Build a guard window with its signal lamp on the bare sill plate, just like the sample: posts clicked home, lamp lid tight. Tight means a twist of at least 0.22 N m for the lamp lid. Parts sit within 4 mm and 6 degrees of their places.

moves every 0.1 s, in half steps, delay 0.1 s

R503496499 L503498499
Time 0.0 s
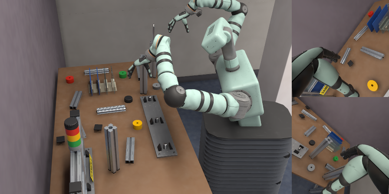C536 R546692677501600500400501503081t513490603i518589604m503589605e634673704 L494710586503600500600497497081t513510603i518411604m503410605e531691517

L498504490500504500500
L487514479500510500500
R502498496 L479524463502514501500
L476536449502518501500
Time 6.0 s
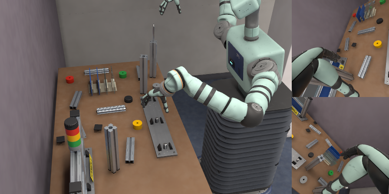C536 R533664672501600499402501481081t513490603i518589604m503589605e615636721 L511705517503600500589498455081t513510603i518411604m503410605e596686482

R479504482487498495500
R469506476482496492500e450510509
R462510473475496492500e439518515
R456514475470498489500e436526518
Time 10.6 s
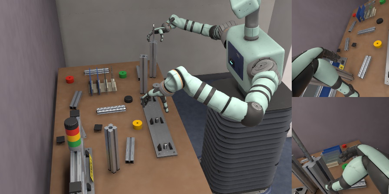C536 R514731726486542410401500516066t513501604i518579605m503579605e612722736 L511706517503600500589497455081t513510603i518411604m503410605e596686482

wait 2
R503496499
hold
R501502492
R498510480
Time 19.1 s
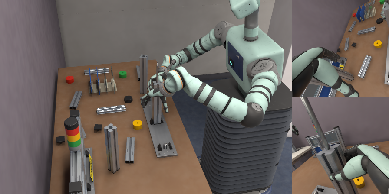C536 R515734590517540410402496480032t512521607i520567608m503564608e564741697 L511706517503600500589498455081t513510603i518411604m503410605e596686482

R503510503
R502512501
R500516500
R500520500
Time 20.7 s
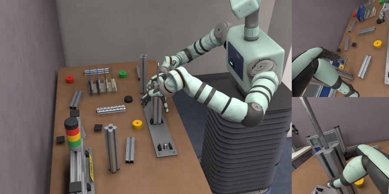C536 R515735590516540410402495480072t510497604i521582606m504580608e564741697 L510706517503600500589498455081t513510603i518411604m503410605e596686482

Rt499501499i498499499m500496498
Rt499509501i498500499m500494498
Rt500509501i499497499
Rt500507501
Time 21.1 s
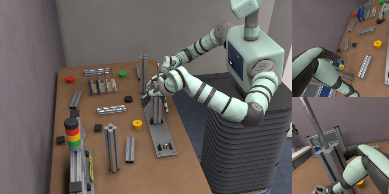C536 R516735590516540410402495480065t509500604i519579606m504576605e564741697 L511705517503600500589498455081t513510603i518411604m503410605e596686482

Ri499496500
hold
hold
R501490518t504497500i500503499m500503500
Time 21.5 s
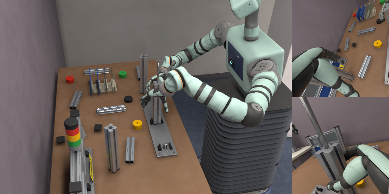C536 R515735590516540410402495480060t509503604i518575606m504576605e564741697 L511706517503600500589498455081t513510603i518411604m503410605e596686482

R498482536
R494474550i500503500
R494470556504502500500
R494466560517506501500
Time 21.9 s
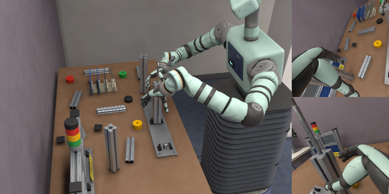C536 R514730600515541410402496481065t512501604i518579605m504578605e564735706 L511706517503600500589498455081t513510603i518411604m503410605e596686482

R495464563529510504500
R501454570540512504500
R505446576547514502500
R499448580549516501500
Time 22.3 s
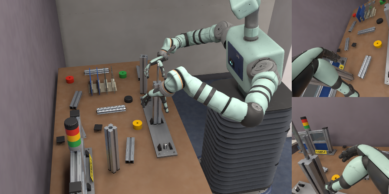C536 R513722615506565424401497489066t512500604i518579606m504578605e561717717 L511706517503600500589498455081t513510603i518411604m503410605e596686482

R490456585549516501500
R481464590550514500500
R476472592551514498500
R470478592552514496500
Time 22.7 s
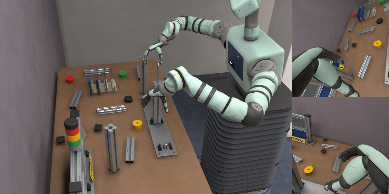C536 R509715636499588453400499500066t513500604i518579606m504578605e560694724 L511706517503600500589498455081t513510603i518411604m503410605e596686482

R467484588550514495500
R467488582547514496500
R471492574544514495500
R476494562535512493500
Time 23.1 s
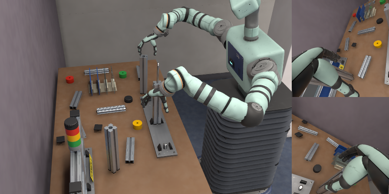C536 R501713654499599486401500511066t513500604i518579606m504578605e560684724 L511706517503600500589498455081t513510603i518411604m503410605e596686482

R480498546526508496500
R488508529516504498500
R496516516509502499500
R499512506
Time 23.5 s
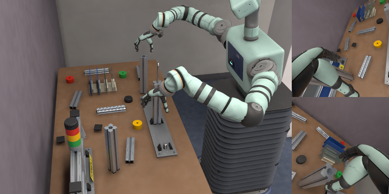C536 R498715662501600500401501515066t513500604i518579606m504578605e559684723 L511706517503600500589498455081t513510603i518411604m503410605e596686482

hold
hold
hold
R501514498
R499530497
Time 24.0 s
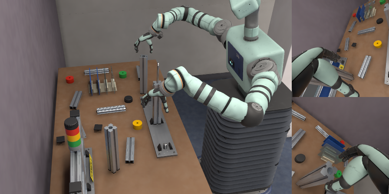C536 R498716662500600500401500515066t513500604i518579606m504578605e559685723 L511705517503600500589498455081t513510603i518411604m503410605e596686482

R500538500 L502498501
R499538502
R501532503
R502524501500500500500
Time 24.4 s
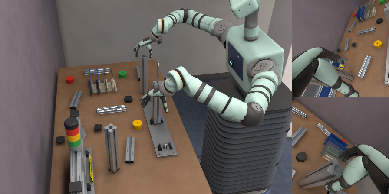C536 R497725662501600500401501515066t513500604i518579606m504578605e559689723 L511706517503600500589498455081t513510603i518411604m503410605e596686482

R502514501
R502502501
hold
hold
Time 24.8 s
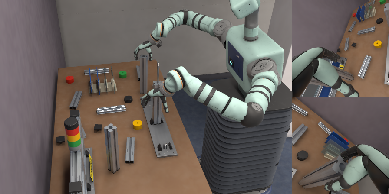C536 R497728662501600500401501515066t513500604i518579606m504578605e559690723 L511706517503600500589498455081t513510603i518411604m503410605e596686482

Rt502515500i500488500m500487500
Rt503527501i500482501m499487502
Ri502485501m499487501
Rt502522499i501487500m499487500
Rt503525496i501486499m500486499
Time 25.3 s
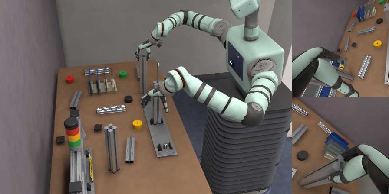C536 R497728662501600500401501515034t515519606i519566607m503566607e559690723 L511706517503600500589498455081t513510603i518411604m503410605e596686482

Rt503530492i500485498m500486498
Rt501530492i500484498m501485497
Rt500531491i499482497m501484496
Rt498531491
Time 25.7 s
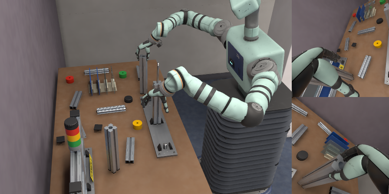C536 R497728662500600500401500515030t515522607i520565607m503564608e559690723 L511706517503600500589498455081t513510603i518411604m503410605e596686482

hold
hold
hold
R503482499
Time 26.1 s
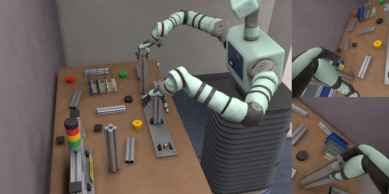C536 R497728662500600500401500515030t514522607i520565607m503565608e559690724 L511706517503600500589498455081t513510603i518411604m503410605e596686482

R503466497501498498500
R506456492500494500500
R509458480500488500500
R517454459500480500500
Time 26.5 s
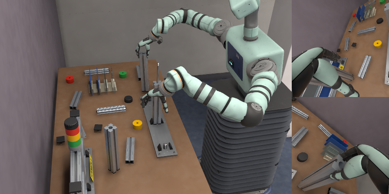C536 R498721660501600500401501510030t513523607i520565608m503565608e558687723 L510706517503600500589498455081t513510603i518411604m503410605e596686482

R523456440500474500500
R529462427500472500500
R533468423500470500500
R531476433500476500500e467508464
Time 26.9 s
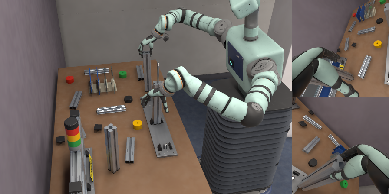C536 R504714645501600501401501489030t513523607i520565608m503565608e552685717 L510706517503600500589497455081t513510603i518411604m503410605e596686482

R526486448500484500500
R517502470498492499500
R509514489
R505510498
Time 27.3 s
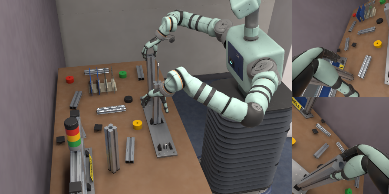C536 R507714637501600500402501481030t513523607i520565608m503565609e549687713 L511706517503600500589498455081t513510603i518411604m503410605e596686482

hold
hold
hold
R501494498
R494494498
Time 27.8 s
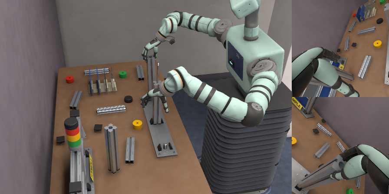C536 R507715637501600500402501482030t513523607i520565608m503565609e549688713 L511706517503600500589498455081t513510603i518411604m503410605e596686482

R493496497
R493496497
R493496497
R493496497
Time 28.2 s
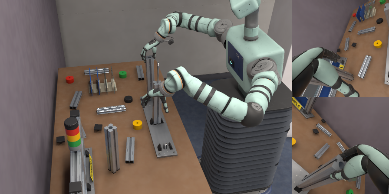C536 R505715636501600500402501482030t513523607i520565608m503565609e548689711 L510706517503600500589498455081t513510603i518411604m503410605e596686482

R494500498
R499502502
R503504503500502500500
R504504502
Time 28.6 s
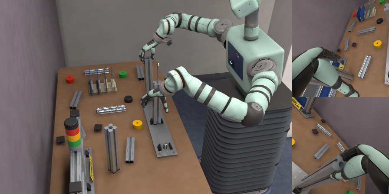C536 R504717636501600500402501482030t513523607i520565608m503565609e547690711 L511706517503600500589498455081t513510603i518411604m503410605e596686482

R504506502
R504506502
R506504502499500502500
R507502503498500504500
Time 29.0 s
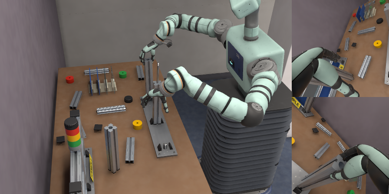C536 R504719636501600500402501482030t513523607i520565608m503565609e548691711 L511706517503600500589498455081t513510603i518411604m503410605e596686482

R509500504498500504500
R511500505498500504500
R510502507498500504500
R510502507498500504500
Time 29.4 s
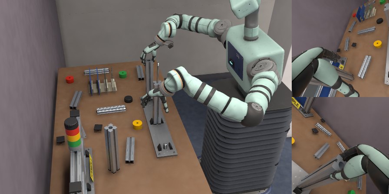C536 R506721637498600499402498482030t513523607i520565608m503565609e550692714 L511706517503600500589498455081t513510603i518411604m503410605e596686482

R509502504
R507504503497500501500
R506506502
R506506502
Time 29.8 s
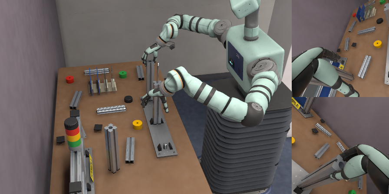C536 R507723638496600497402496482030t513523607i520565608m503565609e551694715 L511706517503600500589498455081t513510603i518411604m503410605e596686482

R506506502
R504506502
R502506501
R502508501
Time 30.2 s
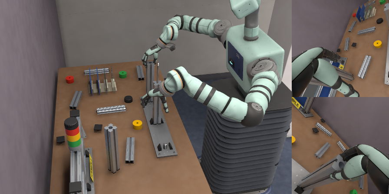C536 R507725638496600497402496482030t513523607i521565608m503565608e552695715 L511706517503600500589498455081t513510603i518411604m503410605e596686482

R502512501
R504516502
R504518502
hold
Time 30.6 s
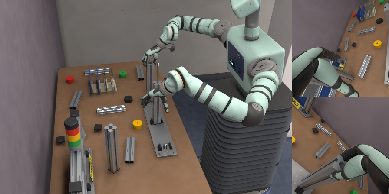C536 R507725638496600497402495483029t513524607i521565608m503566609e551695715 L511706517503600500589498455081t513510603i518411604m503410605e596686482

R501496503
hold
hold
hold
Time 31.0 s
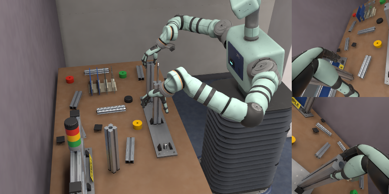C536 R507725638496600497402496482030t513523607i521565608m503565609e551695715 L510706517503600500589497455081t513510603i518411604m503410605e596686482

hold
hold
Rt496497499i501510500m500512500
Rt494479498i501516499m500517500
Rt494474497i501519498m500518500
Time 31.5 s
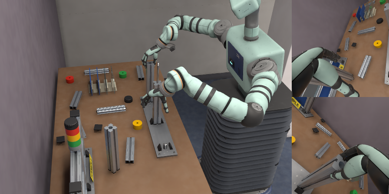C536 R507725638496600497402496482033t513523607i521568608m503569609e551695715 L511706517503600500589498455081t513510603i518411604m503410605e596686482

R504500502t494469496i501509499m500510499
Rt496471496i500496501m500497500
Rt497487496i499497500m500493499
Rt498501499i497502499m500493498
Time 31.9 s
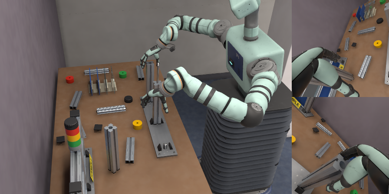C536 R507725638496600497402496483073t508495603i522579607m503580608e551695715 L511706517503600500589498455081t513510603i518411604m503410605e596686482

R500498500t498508501i497508498
Rt499509501
Rt500507501i499508498m501500499
Ri499503499
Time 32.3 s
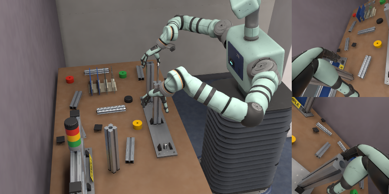C536 R507725638497600497402496482066t506501603i519584606m503575606e551695715 L510706517503600500589498455081t513510603i518411604m503410605e596686482

R504496502499500502500t500502500
hold
Ri500499500
R500494500i500498500 L499500502t500498501i500502501m500503500
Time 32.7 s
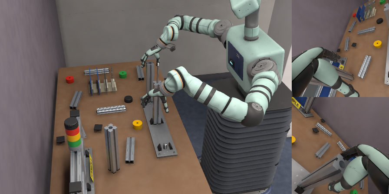C536 R507725638496600497402495482064t506504604i518586605m504575606e552695716 L511706517503600500589498455081t513510603i518411604m503410605e596686482

R502478501i500498500 L490512509500496500500t500492501i500508501m500508500
R502460501i500496500 L480524516500492500500t500489501i500511501m500512500
R502452501i500495500 L471540522500488500500t500493500i500505500m500506500
R498450504503498499500i500495500 L462554529499486502500t500495500i500504500m500505500
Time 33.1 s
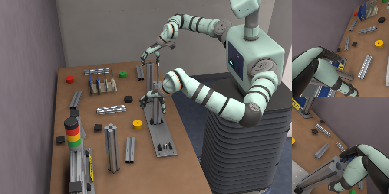C536 R507720638496600497402495482062t506504604i518582606m504575606e551691715 L507710519503600501591497459070t513502605i518420606m503419605e592689484

R486452518504496495500i500495500 L452570536499484502500t500496500i500503500
R474458537506494492500i500496500 L446580540499480502500t500484501i500511501m500506500
R460470559507492490500 L445590542497478501500t500497500i500501500m500501500
R448480578509492489500 L447596543497478501500t500502500i500499500m500501500
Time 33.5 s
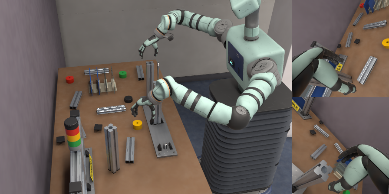C536 R503710643501600501402501479059t506504604i518576605m504575606e553685717 L496727526503600501596497472055t513493605i518426606m503424605e583698492

R436498595508492491500 L453598539499478502500
R433512602508492492500 L457600534499478502500
R440520594e512526512 L469600528498478504500
R450524581 L479594519498480504500
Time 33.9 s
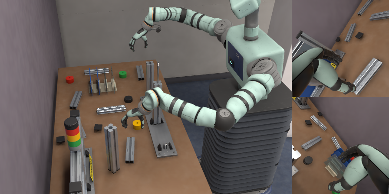C536 R488711664508599506404509473059t506504604i518575605m504575606e556687721 L485749534504600501599496488062t513498605i518423606m503424605e575709502

R461526566 L487584510499482502500
R473522547 L495570502499486502500
R487510525 L500554500499490502500
L503538499
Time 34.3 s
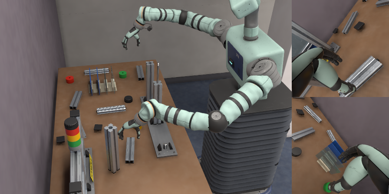C536 R480717677508599506404509473059t506504604i518575605m504575606e558690722 L483767536503600500600497500062t513498605i518423606m503424605e574717508

R503498499 L503518499
hold
hold
hold
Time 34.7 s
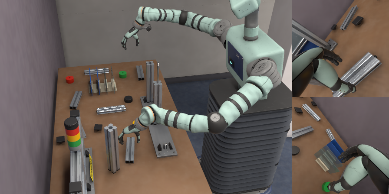C536 R480717678507599507404509473059t506504604i518575605m504575606e558691722 L483771536503600500600497501062t513498605i518423606m503424605e574718509

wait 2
R503496497 L503494497
hold
R503496497
hold
